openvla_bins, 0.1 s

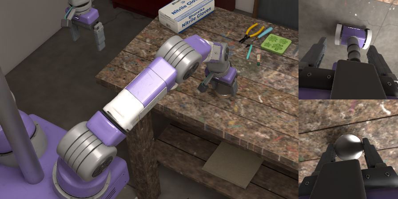R 261 -41 1721, 26 46 85, 83 35 -44, 63. L -195 -188 1590, 9 69 72, 83 35 -44, 94. Camera 1291, -9 -69 -72

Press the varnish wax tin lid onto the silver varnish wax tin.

118 116 121 128 128 128 126 128 128 128 128 128 128 255
